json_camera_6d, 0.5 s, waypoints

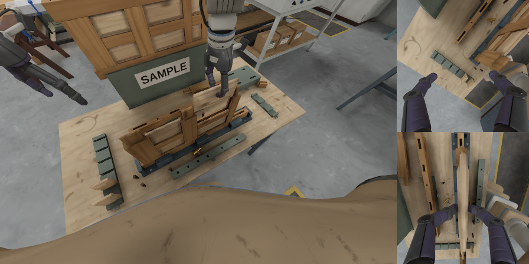R 58 -137 438, 4 50 87, 45 76 -46, 13, tips 0 -15 144, 0 15 145. L -343 -91 334, 10 45 89, 95 23 -22, 103, tips 0 60 146, 0 -60 147. Base. Camera 609, 0 -49 -87
{"right": {"position": [0.058, -0.137, 0.438], "rotation": [0.890, -0.414, 0.192, 0.454, 0.763, -0.459], "gripper": 0.013, "thumb": [0.000, -0.015, 0.144], "index": [0.000, 0.015, 0.145]}, "left": {"position": [-0.343, -0.091, 0.334], "rotation": [0.305, -0.861, 0.406, 0.947, 0.229, -0.225], "gripper": 0.103, "thumb": [0.000, 0.060, 0.146], "index": [0.000, -0.060, 0.147]}, "base": [0.000, 0.000, 0.000]}

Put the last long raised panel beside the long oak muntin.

{"right": {"position": [0.058, -0.135, 0.445], "rotation": [0.889, -0.417, 0.187, 0.453, 0.751, -0.481], "gripper": 0.000, "thumb": [0.000, 0.008, 0.132], "index": [0.000, -0.018, 0.128]}, "left": {"position": [-0.344, -0.091, 0.334], "rotation": [0.305, -0.861, 0.406, 0.947, 0.229, -0.225], "gripper": 0.103, "thumb": [0.000, 0.060, 0.146], "index": [0.000, -0.060, 0.147]}, "base": [0.000, 0.000, 0.000]}
